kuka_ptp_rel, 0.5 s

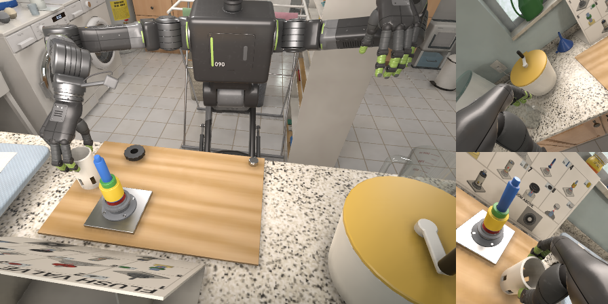R joints 104 65 -85 101 -112 74 -133, 560 -357 97, 0 0 -100, 98 -17 0, 50, tips 15 15 124, 23 79 125, 6 80 125, -10 40 58, -21 40 53. L joints 123 64 -65 106 -91 106 -139, 430 319 306, 0 0 -100, -100 0 0, 96, tips 15 12 123, 21 -106 124, 4 -106 125, -13 -107 122, -28 -104 102. Torso joints 205. Camera 1012 11 555, -73 -1 -68, -3 100 1

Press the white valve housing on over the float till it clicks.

R: PTP_REL {A1 7.20, A2 -5.28, A3 4.33, A4 -6.50, A5 4.84, A6 9.44, A7 -4.26}
R: GRIP(35.2)
R: SET_thumb({thumb_x -1.1, thumb_y -0.2, thumb_z 0.3})
R: SET_ring({ring_x -0.9, ring_y 1.6, ring_z -1.8})
R: SET_little({little_x -0.5, little_y 0.9, little_z -1.7})
